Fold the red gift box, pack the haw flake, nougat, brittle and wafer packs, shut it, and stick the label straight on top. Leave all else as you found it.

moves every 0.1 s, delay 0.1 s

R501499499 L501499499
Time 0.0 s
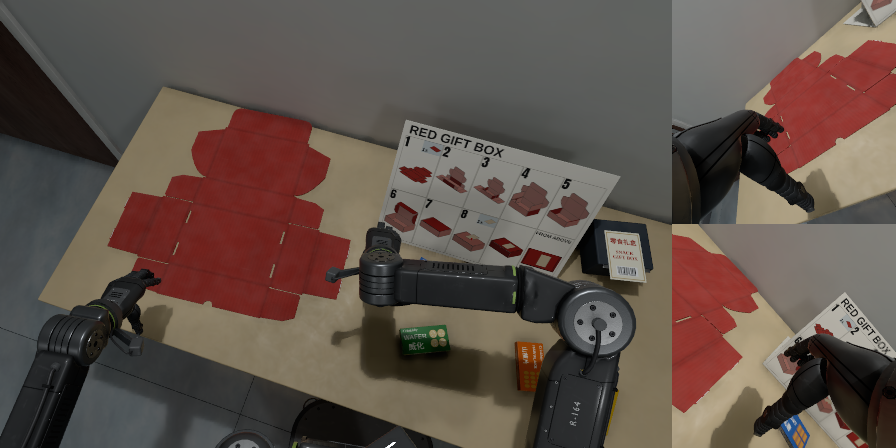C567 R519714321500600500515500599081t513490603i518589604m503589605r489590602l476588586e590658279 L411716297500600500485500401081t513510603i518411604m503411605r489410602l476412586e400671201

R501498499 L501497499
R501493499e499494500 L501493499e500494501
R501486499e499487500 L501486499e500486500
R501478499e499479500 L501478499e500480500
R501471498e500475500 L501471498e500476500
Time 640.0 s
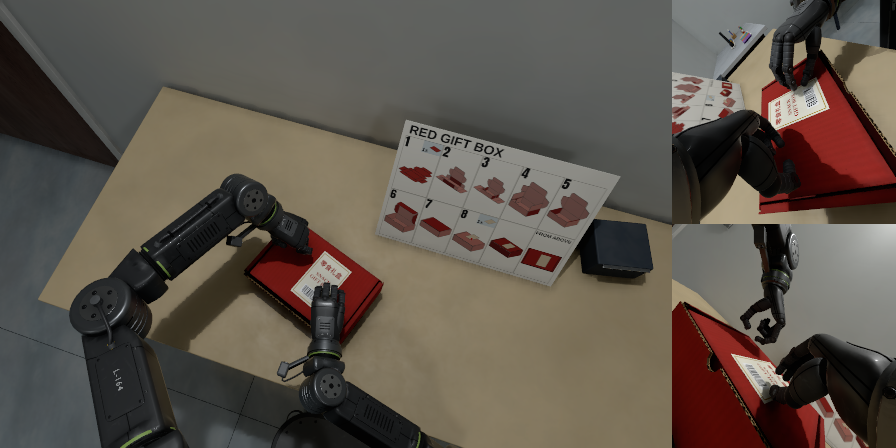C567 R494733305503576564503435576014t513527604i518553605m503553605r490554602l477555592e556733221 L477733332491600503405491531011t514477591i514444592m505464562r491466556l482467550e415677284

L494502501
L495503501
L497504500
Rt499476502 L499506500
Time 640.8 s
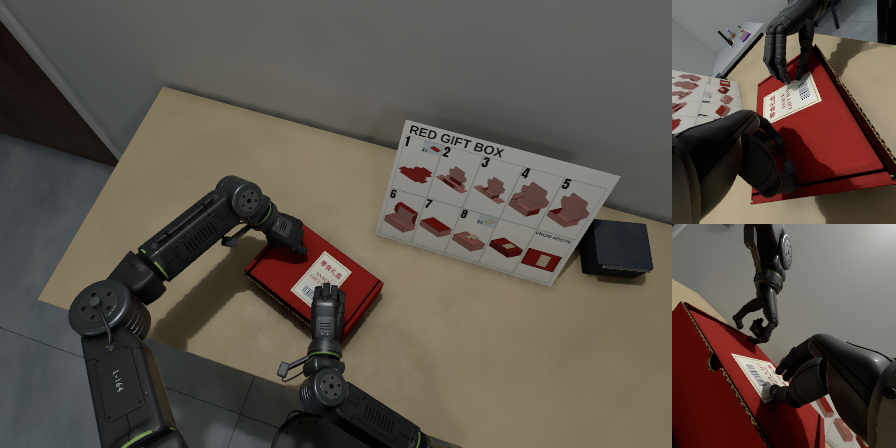C567 R494733305503576564503435576013t513527604i518553605m503553605r490554602l477555592e556733221 L475736333491600503405491531011t514477591i514444592m505464562r491466556l482467550e414679283

hold
hold
Rt498476501 L501500499
L501503499
L501506499
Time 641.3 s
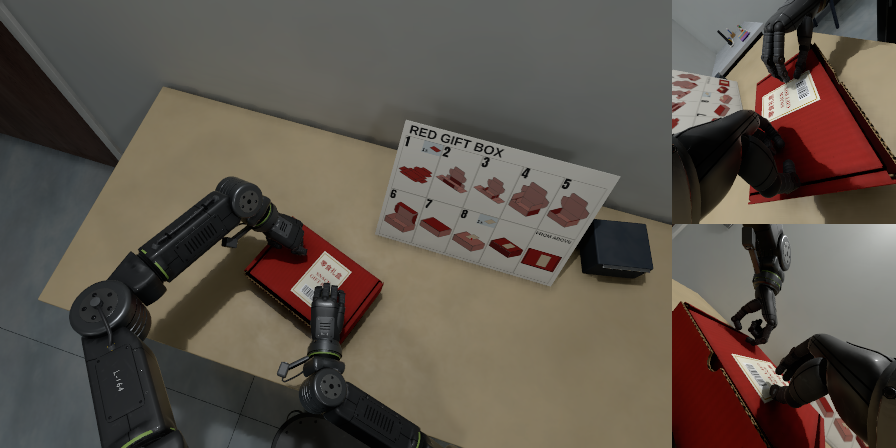C567 R494733305503576564503436576014t513527604i518553605m503553605r490554602l477555592e556733221 L475737333491600503405491531011t514477591i514444592m505464562r491466556l482467550e414679283

L500508500
L500508500
L500509500
hold
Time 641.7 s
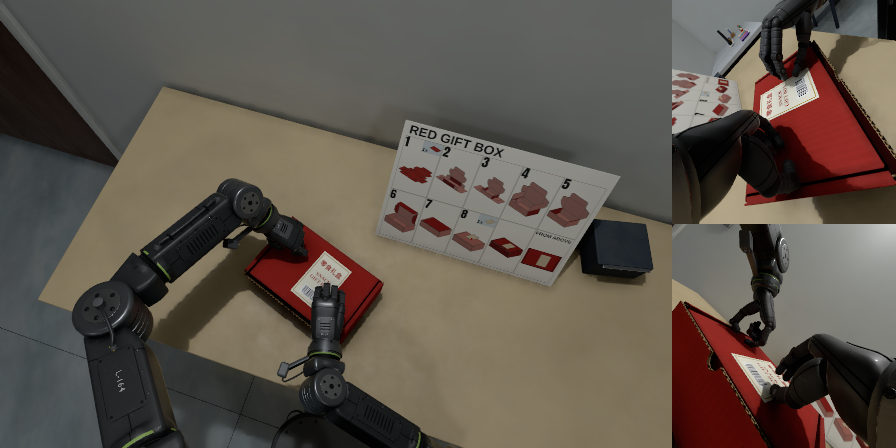C567 R495733305503576565503435576014t513527603i518553605m503553605r490554602l477555592e556733221 L475738333492600503405491531010t514477591i515445590m505464562r491466556l482467550e415680283

hold
Rt498477502
R501506500 Li499497504
hold
R501505500t497477502 L498507500i499497505
R500505500 Li499496505
Li499496506
Li499495506
L498508500
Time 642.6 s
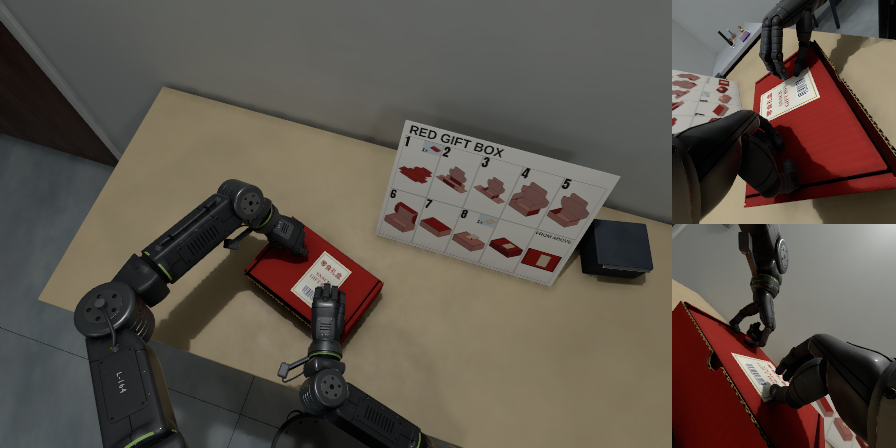C567 R494733305502576565503435576013t513527604i518553605m503553605r490554602l477555592e556733221 L475738333493600503405492531010t514477591i515446590m505464562r491466556l482467550e415680283

Li498494506
hold
Rt497476502 Li498493506
Li498492506
hold
R500505501 Li498491506
R499504502 L498508500
R497503503 Li498491506
R496504504 Li498491506
